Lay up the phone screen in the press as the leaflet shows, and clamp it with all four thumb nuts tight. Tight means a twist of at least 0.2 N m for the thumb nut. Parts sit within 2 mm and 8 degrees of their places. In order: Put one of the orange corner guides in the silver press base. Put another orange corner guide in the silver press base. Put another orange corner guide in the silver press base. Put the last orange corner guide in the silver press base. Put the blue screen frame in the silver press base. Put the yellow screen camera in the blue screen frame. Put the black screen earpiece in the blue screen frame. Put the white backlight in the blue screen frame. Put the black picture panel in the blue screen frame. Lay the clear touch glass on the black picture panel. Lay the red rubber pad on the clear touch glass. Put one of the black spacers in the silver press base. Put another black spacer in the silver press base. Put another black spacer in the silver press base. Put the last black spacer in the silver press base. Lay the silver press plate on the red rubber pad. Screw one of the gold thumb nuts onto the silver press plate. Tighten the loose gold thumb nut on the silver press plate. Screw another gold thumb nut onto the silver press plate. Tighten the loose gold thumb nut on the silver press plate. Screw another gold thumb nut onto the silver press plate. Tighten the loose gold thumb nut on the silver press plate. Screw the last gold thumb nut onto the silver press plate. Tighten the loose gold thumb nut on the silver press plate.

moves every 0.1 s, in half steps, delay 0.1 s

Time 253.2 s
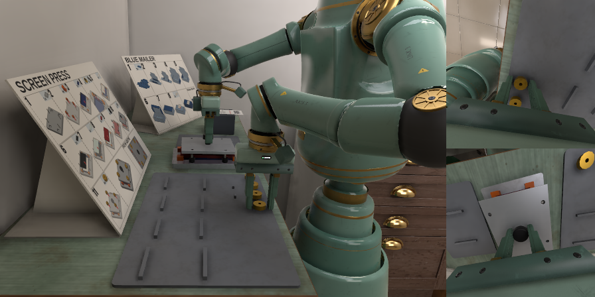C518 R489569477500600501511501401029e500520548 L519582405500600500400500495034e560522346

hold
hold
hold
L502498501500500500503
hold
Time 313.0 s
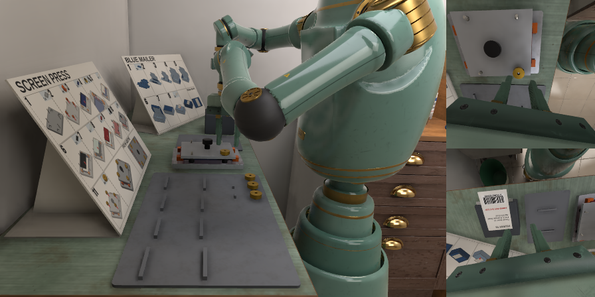C518 R498546546500600501518500402040e538498606 L503566461500600500599500488036e514530392

L510500475501464498500
L510498475500462500500
L510500475500462500500
L508500477500464500500
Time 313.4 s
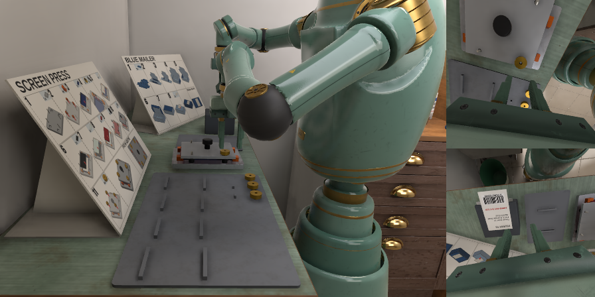C518 R498546546500600501518500402040e538498606 L504566456500600500599500517036e515527386

L508500477498464499500
L510500475498462499500e511496476
L510500475500462500500e514498476
L510500475500464500504
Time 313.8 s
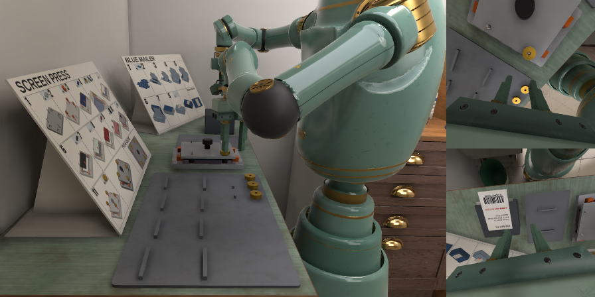C518 R498546546500600501518500402040e538498606 L506567451500600500590500544036e517526380

L508500477500464500500
L508498477500462500497
L510500475500462500500
L511502476500464500500
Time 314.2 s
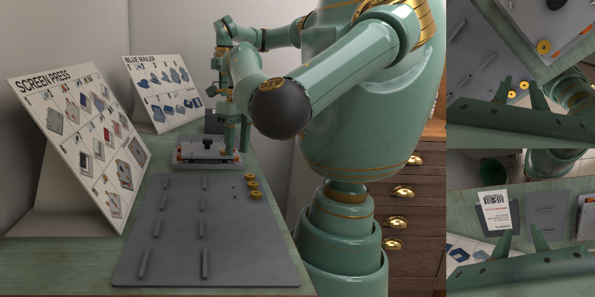C518 R498546546500600501518500402040e538498606 L508567445500600500574500568037e519524375

L510502478500464500500
L510498478500464500500
L510498478498464499500
L510500478498462499500
